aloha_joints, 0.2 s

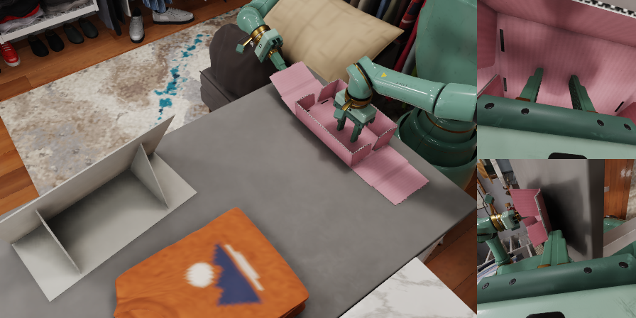R joints 82 65 -103 66 -43 92 -56, 492 -340 47, 1 90 -43, -1 -43 -90, 0. L joints 95 -1 -102 76 113 -93 106, 492 -48 20, 1 0 -100, -1 -100 0, 45. Torso joints 258. Base. Camera 1216 447 925, -36 -51 -78, -82 57 0
[1.651, -0.025, -1.776, 1.332, 1.972, -1.629, 1.858, 0.41, 1.423, 1.141, -1.792, 1.153, -0.752, 1.601, -0.982, 0.00, 0.258, 0.000, 0.000, 0.000]

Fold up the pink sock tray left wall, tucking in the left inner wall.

[1.662, 0.055, -1.780, 1.422, 1.962, -1.625, 1.856, 0.41, 1.421, 1.140, -1.793, 1.151, -0.752, 1.603, -0.984, 0.00, 0.258, 0.000, 0.000, 0.000]
